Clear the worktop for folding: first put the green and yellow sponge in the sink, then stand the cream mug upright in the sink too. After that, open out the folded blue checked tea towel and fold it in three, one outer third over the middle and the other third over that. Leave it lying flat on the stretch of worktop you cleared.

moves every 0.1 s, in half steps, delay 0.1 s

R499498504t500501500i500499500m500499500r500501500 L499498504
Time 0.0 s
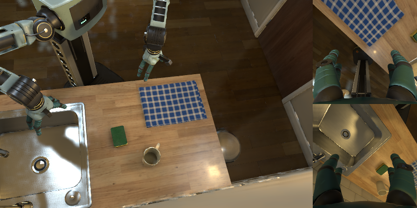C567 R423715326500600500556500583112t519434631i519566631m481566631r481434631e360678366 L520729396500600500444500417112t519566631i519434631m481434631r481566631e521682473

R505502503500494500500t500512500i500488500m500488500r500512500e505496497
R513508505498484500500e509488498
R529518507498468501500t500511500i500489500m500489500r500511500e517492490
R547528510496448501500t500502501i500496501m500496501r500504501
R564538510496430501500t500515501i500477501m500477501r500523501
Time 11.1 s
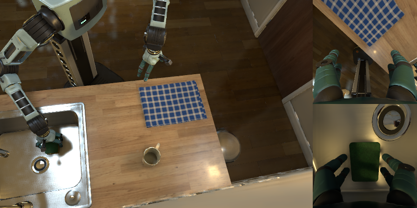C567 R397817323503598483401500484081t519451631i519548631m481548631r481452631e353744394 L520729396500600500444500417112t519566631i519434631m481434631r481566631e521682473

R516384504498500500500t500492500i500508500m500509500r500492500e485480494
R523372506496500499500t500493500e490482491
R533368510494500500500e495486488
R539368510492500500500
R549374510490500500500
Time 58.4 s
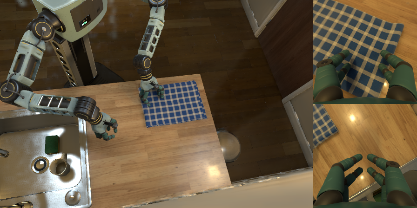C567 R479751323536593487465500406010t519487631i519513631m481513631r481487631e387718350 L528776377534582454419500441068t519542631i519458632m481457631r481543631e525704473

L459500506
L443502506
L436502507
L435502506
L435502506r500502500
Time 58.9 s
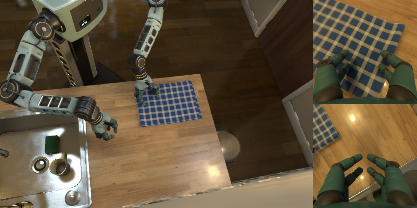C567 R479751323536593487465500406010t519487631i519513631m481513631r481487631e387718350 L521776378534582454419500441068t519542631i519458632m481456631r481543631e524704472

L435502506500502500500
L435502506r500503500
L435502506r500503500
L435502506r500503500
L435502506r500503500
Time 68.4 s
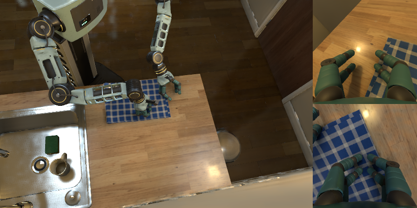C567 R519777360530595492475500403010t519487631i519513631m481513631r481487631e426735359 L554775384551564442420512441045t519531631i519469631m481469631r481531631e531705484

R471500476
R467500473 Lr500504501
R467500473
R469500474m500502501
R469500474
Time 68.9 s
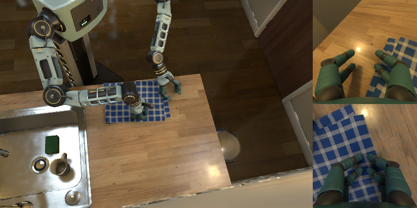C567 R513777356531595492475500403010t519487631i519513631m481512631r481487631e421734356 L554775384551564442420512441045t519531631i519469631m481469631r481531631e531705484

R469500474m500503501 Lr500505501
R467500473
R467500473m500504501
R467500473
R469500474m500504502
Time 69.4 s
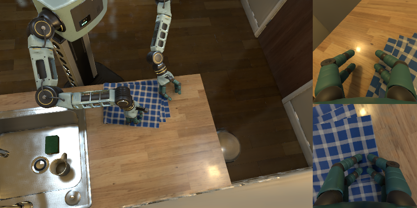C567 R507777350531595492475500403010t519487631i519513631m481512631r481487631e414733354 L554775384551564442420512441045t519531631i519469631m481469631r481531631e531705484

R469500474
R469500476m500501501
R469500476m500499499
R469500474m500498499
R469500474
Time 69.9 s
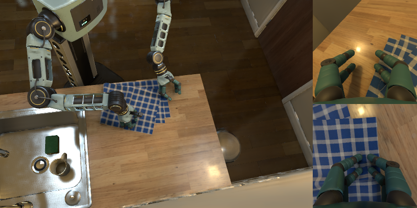C567 R500777344531595492475500403010t519487631i519513631m481515632r481487631e407732352 L554775384551564442420512441045t519531631i519469631m481469631r481531631e531705484

R467500473
R467500475
R469500476
R469500476
R474500479
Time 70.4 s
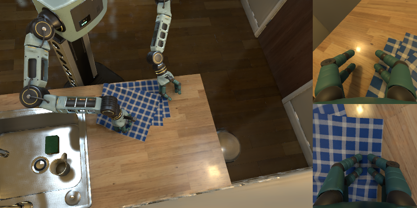C567 R494777339531595492475500403010t519487631i519513631m481514631r481486631e401730351 L554775384551564442420512441045t519531631i519469631m481469631r481531631e531705484

R483500485 Lr500506501
R491498494 Lr500506502
hold
hold
hold
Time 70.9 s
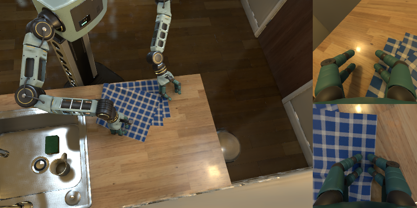C567 R490777335531595492475500403010t519487631i519513631m481514631r481487631e398728351 L554775384551564442420512441045t519531631i519469631m481469631r481530631e531705484

L500506502
R503494503
R509480504 Lr500507500
R525468508
R552462515
R582464525499502498500
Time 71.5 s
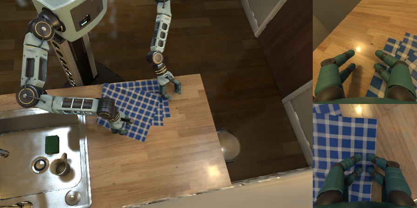C567 R493774336531595492475500403010t519487631i519513631m481514631r481487631e399728351 L554775384551564443420512441045t519531631i519469631m481469631r481531631e531705484

R605476532
R620488538497502495500
R626496540498502493500
R628498540498504493500 Lr500507501
R626500540498504493500
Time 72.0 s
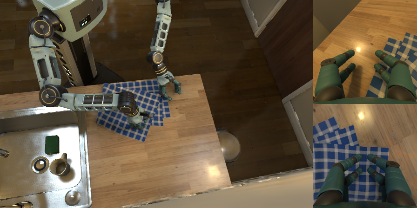C567 R515770342532594492474500403010t519487631i519513631m481514631r481487631e420730354 L554775384551564443420512441045t519531631i519469631m481469631r481531631e531705484

R619504536496502493500
R603516532496502493500
R579526524
R551530517
R529526509
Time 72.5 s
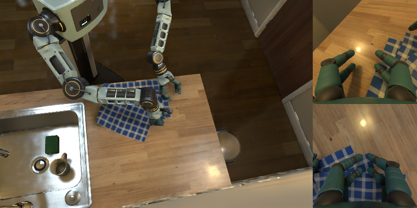C567 R537773349535593490472500404010t519487631i519513631m481514631r481487631e441728364 L554775385551564442420512441045t519531631i519469631m481469631r481532631e531705484

R513516505
hold
Lr500506501
hold
hold
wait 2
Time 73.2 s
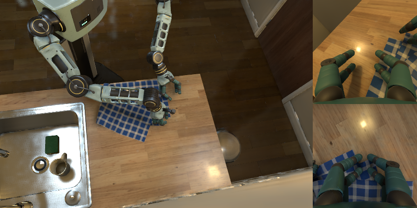C567 R540776349536593489472500404010t519487631i519513631m481514631r481487631e444728366 L554775384551564442420512441045t519531631i519469631m481469631r481532631e531705484

R498500500 Lr500505500
hold
hold
L498504501r500505501
hold
L498506501
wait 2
R500506500
R500510500
R498514501
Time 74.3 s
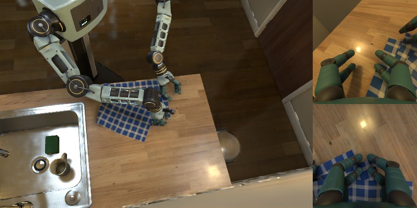C567 R540777349536593489472500404010t519487631i519513631m481514631r481487631e444728366 L554775384551564442420512441045t519531631i519469631m481469631r481531631e531705484

R498514501
R498498500
R498498500
Rr500499501
hold
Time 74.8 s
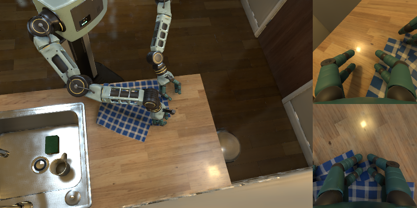C567 R540777349536593490472500404010t519487631i519513631m481514631r481487631e445728367 L554775384551564442420512441045t519531631i519469631m481469631r481531631e531705484

hold
Rr500499500
R498500500
R494500492
R488500483
R482500473
R481500470 Lr500505501
R481500468
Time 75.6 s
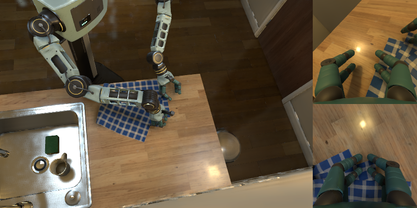C567 R539777347536593489472500404010t519487631i519513631m481514631r481486631e443728366 L554775384551564442420511441045t519531631i519469631m481469631r481531631e531705484

R481500470r500501500
R481502470
R481502470
R483502469
R482502471
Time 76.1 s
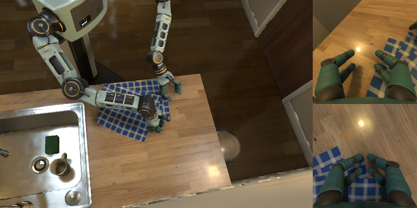C567 R535777340536593489472500404010t519487631i519513631m481513631r481487631e440728363 L554775384551564442420512441045t519531631i519469631m481469631r481531631e531705484

R487502478
hold
hold
hold
R496490499500506500500t500495500i500505500m500505500r500496500 L500496502t500505500i500495500m500495500r500510501
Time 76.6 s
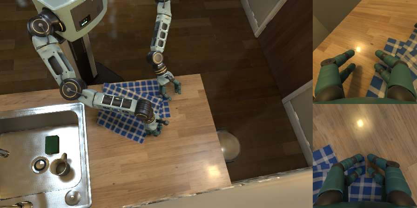C567 R533777336536593490472500404010t519487631i519513631m481513631r481487631e439728362 L554775384551564442420512441045t519531631i519469631m481469631r481531631e531705484

R494478499500514500500t500483500i500517500m500519500r500482500 L498484500t500510500i500490500m500490500r500517500
R486464497499526498500t500473500i500527500m500530499r500469499 L497472495500502500500r500519500
R479460495497534497500i500523500m500524500r500476500 L498462491500504502500t500506500r500515499
R470468495497542495500m500514499r500486499 L498464485497506503500i500497500m500497500r500501499
R467480494495544495500m500505500r500496500 L497472479497508505500r500494500
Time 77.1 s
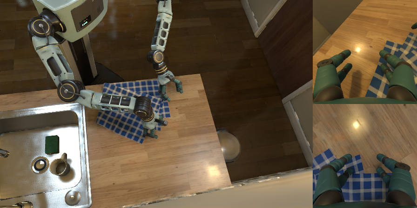C567 R530772335535592483458499409059t519461631i519537631m481539631r481461631e436727360 L554771383550564442419511442064t519540631i519460631m481460631r481549631e531703485

R465488491495546495500 L498482475496508507500r500492500
R464492489495546495500 L499486473496508507500
R464492489495546495500 L499486473496508507500
R461494490495546495500 L498484475494508507500
R463494491495546495500 L498484475494508507500
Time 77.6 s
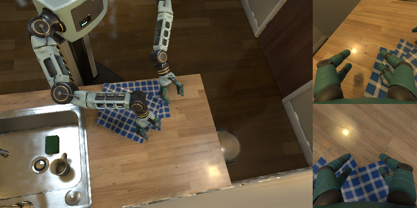C567 R523770332531590469431499428065t519459631i519540631m481541631r481459631e430728357 L554768377544565438415506447065t519541631i519460631m481459631r481542631e530702483

R463496491495546495500 L497484472494508507500
R463500491495546497500 L494488466497508505500
R459504490495548497500 L496492460497508503500
R459506492494546499500 L495496453498508501500
R459508492494544499500 L493498453498508500500
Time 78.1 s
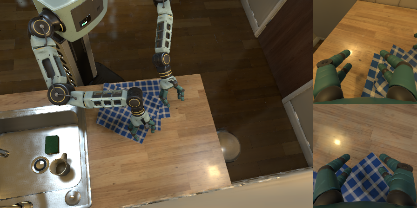C567 R515770329522588457411500455065t519459631i519540631m481541631r481459631e427730356 L553765370537565434412501452065t519541631i519460631m481459631r481541631e528702479

R466508496496536499500 L493498461500506500500
R474508498498528500500 L495498472500506500500
L496498484
hold
L498498501498500500500
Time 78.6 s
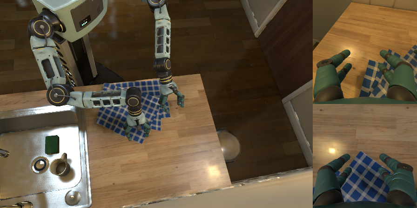C567 R509772328513587452403500475065t519459631i519540631m481541631r481459631e426731357 L552765362534565432410501456065t519541631i519460631m481459631r481541631e524704472

L499498504
hold
hold
R500498502
hold
hold
L499500506
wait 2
L499498504
hold
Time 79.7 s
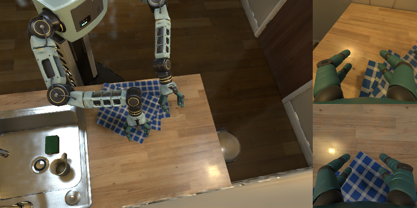C567 R509772328512587452403500476065t519459631i519540631m481541631r481459631e426731357 L552765362534565432410501455065t519541631i519460631m481459631r481541631e524705472

hold
R497506503
R499516504
R499524504
R499526504
hold
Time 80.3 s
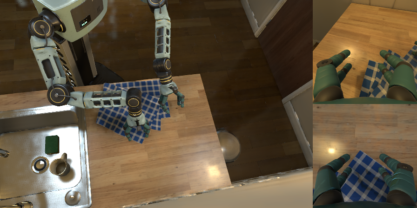C567 R509774328512587452403500476065t519459631i519540631m481541631r481459631e426732357 L552765362534565432410501455065t519541631i519460631m481459631r481541631e524704472

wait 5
R499498504
hold
hold
hold
R499500504
R499502504
hold
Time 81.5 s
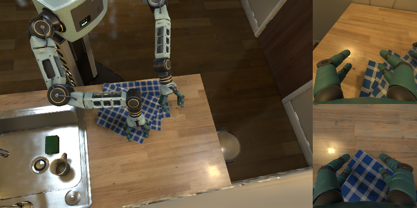C567 R509776328512587452403500476065t519459631i519540631m481541631r481459631e426733357 L552765362534565432410501455065t519541631i519460631m481459631r481541631e524704472

R500502502
R500502502
R500502502
R499502504
R499502504t500505500i500495500m500495500r500505500
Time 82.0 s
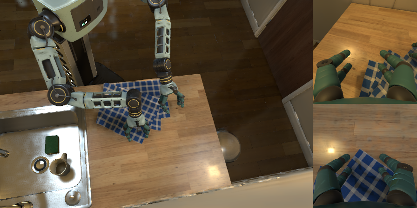C567 R509777328512587452403500476065t519459631i519540631m481542631r481459631e426733357 L552765362534565432410501455065t519541631i519460631m481459631r481541631e524704472

hold
Rt500505500
Rt500505500i500495500m500495500r500505500
Rt500505500i500495500m500495500r500505500
Rt500505500i500495500
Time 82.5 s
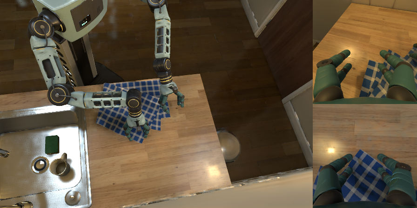C567 R509777328512587452403500476053t519466631i519535631m481539631r481462631e426733357 L552765362534565432410501455065t519541631i519460631m481459631r481541631e524705472

Rt500505500i500495500m500495500r500505500
Rt500505500i500495500m500495500r500505500
Rt500505500i500495500m500495500r500505500
Rt500505500i500494500m500501500r500505500
Rt500505500i500494500m500501500r500505500
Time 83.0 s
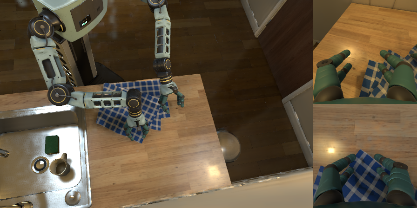C567 R509777328512587452403500476038t519474631i519528631m481536631r481465631e426733357 L552765362534565432410501455065t519541631i519460631m481459631r481541631e524705472

Rt500505500i500494500r500505500
Rt500505500i500494500r500505500
Rt500505500i500494500r500505500
Rt500505500i500494500r500505500
Rt500505500i500494500r500505500
